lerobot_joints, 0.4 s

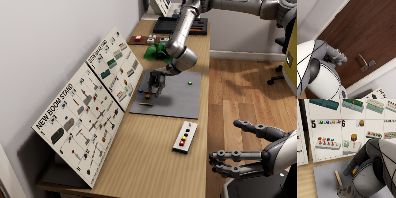R joints 81 49 -92 105 -139 75 -39, 647 -142 91, 28 28 -92, 70 -71 0, 13, tips 15 30 134, 16 71 136, 7 48 79, -11 43 71. L joints -12 42 58 136 -117 70 -88, 439 466 388, 84 -51 -20, -50 -86 10, 104, tips 9 10 133, 25 -112 135, 6 -113 135, -11 -113 131. Torso joints 691. Base. Camera 558 898 794, 9 -81 -58, -100 -8 -3
{"right_j1.pos": 81.2, "right_j2.pos": 48.9, "right_j3.pos": -92.3, "right_j4.pos": 105.3, "right_j5.pos": -138.8, "right_j6.pos": 74.8, "right_j7.pos": -39.1, "right_grip.pos": 13, "right_thumb_x.pos": 15.2, "right_thumb_y.pos": 30.0, "right_thumb_z.pos": 134.4, "right_index_x.pos": 16.4, "right_index_y.pos": 71.3, "right_index_z.pos": 135.7, "right_middle_x.pos": 7.1, "right_middle_y.pos": 47.5, "right_middle_z.pos": 79.4, "right_ring_x.pos": -10.8, "right_ring_y.pos": 43.0, "right_ring_z.pos": 70.9, "left_j1.pos": -12.0, "left_j2.pos": 42.2, "left_j3.pos": 58.4, "left_j4.pos": 135.8, "left_j5.pos": -116.8, "left_j6.pos": 69.8, "left_j7.pos": -87.6, "left_grip.pos": 100, "left_thumb_x.pos": 8.8, "left_thumb_y.pos": 9.9, "left_thumb_z.pos": 133.1, "left_index_x.pos": 24.9, "left_index_y.pos": -112.5, "left_index_z.pos": 134.9, "left_middle_x.pos": 6.5, "left_middle_y.pos": -112.6, "left_middle_z.pos": 135.3, "left_ring_x.pos": -11.4, "left_ring_y.pos": -113.2, "left_ring_z.pos": 131.3, "t1.pos": 691.2, "forward.pos": 0.0, "left.pos": 0.0, "turn_left.pos": 0.0}

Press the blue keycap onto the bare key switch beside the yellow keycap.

{"right_j1.pos": 82.1, "right_j2.pos": 48.5, "right_j3.pos": -93.9, "right_j4.pos": 86.2, "right_j5.pos": -125.6, "right_j6.pos": 75.2, "right_j7.pos": -55.6, "right_grip.pos": 12, "right_thumb_x.pos": 15.6, "right_thumb_y.pos": 30.8, "right_thumb_z.pos": 134.1, "right_index_x.pos": 16.6, "right_index_y.pos": 70.7, "right_index_z.pos": 135.6, "right_middle_x.pos": 7.0, "right_middle_y.pos": 47.6, "right_middle_z.pos": 79.6, "right_ring_x.pos": -10.9, "right_ring_y.pos": 43.0, "right_ring_z.pos": 71.0, "left_j1.pos": -12.0, "left_j2.pos": 42.2, "left_j3.pos": 58.4, "left_j4.pos": 135.7, "left_j5.pos": -116.8, "left_j6.pos": 69.8, "left_j7.pos": -87.6, "left_grip.pos": 100, "left_thumb_x.pos": 8.8, "left_thumb_y.pos": 9.9, "left_thumb_z.pos": 133.1, "left_index_x.pos": 24.9, "left_index_y.pos": -112.5, "left_index_z.pos": 134.8, "left_middle_x.pos": 6.5, "left_middle_y.pos": -112.5, "left_middle_z.pos": 135.3, "left_ring_x.pos": -11.4, "left_ring_y.pos": -113.2, "left_ring_z.pos": 131.3, "t1.pos": 691.2, "forward.pos": -0.1, "left.pos": 0.1, "turn_left.pos": 0.0}
